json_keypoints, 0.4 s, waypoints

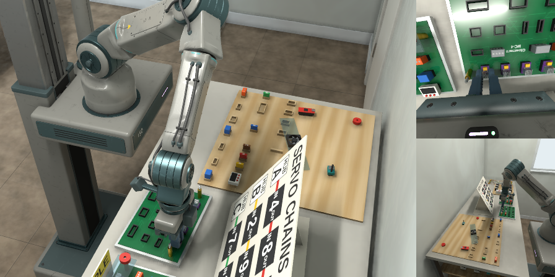R 388 -384 886, 1 0 -100, 7 100 0, 11. Base. Camera 652 -1046 1835, -21 71 -67, 96 28 0
{"arm": {"points": [387.4, -384.2, 1006.0, 387.0, -399.5, 886.0, 389.0, -368.8, 886.0]}, "base": [0.0, 0.0, 0.000]}

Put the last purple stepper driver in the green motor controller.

{"arm": {"points": [388.9, -385.1, 1005.9, 387.9, -407.7, 885.8, 390.9, -362.0, 886.0]}}
